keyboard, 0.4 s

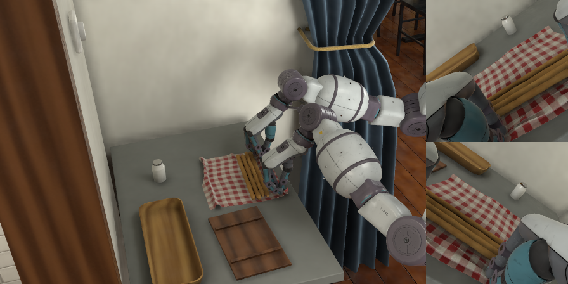R 72 1042 1612, 0 100 0, -98 0 -20, 0, tips 20 52 154, 32 60 154, 6 58 153. L 110 1042 1424, 1 100 0, 98 -1 19, 0, tips 20 -52 153, 28 -62 155, 6 -58 154. Base. Camera 1912, -4 52 85, 100 9 0

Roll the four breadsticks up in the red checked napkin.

L> thumb 1 -5 -4 index 0 4 -2 middle 0 1 -2
